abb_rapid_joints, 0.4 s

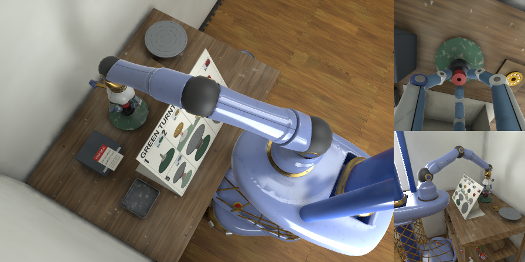R joints -22 60 -24 69 26 56 99, 638 93 93, 0 0 -100, -24 -97 0, 35, tips 0 -25 146, 22 13 146, -22 13 147. Torso joints 556. Base. Camera 228 406 1231, 12 -29 -95, -88 -48 4
MoveAbsJ [-22.2,59.9,-24.3,68.9,25.6,56.5,98.6], vmax, fine, tool0;
g_MoveTo 35.1;
Set_thumb [0.0,-25.4,146.2];
Set_index [22.2,12.8,146.1];
Set_middle [-22.1,12.9,146.8];
Set_torso [556.4];
Set_base [0.0,0.0,0.0];

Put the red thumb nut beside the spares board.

MoveAbsJ [-25.9,61.1,-31.1,69.5,32.3,57.5,129.1], vmax, fine, tool0;
g_MoveTo 25.5;
Set_thumb [0.0,-20.3,146.4];
Set_index [18.2,10.7,146.3];
Set_middle [-17.1,9.9,146.8];
